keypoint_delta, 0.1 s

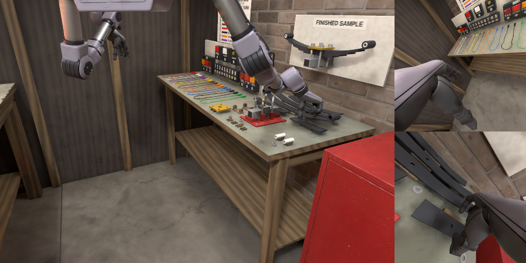R 505 448 1115, 8 98 -18, 95 -2 32, 31, tips 16 15 112, 24 79 115, 5 44 74, -11 40 66, -27 38 59. L -396 211 1407, 0 100 0, -25 0 -97, 96, tips 15 12 123, 26 -105 124, 5 -106 125, -16 -106 122, -40 -102 103. Base. Camera 1353, 0 41 91, 100 1 0

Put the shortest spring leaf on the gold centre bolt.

R499511499506500501497500498t500501499i500498498m500500499r500501500l500499500 L500500500 B500500500
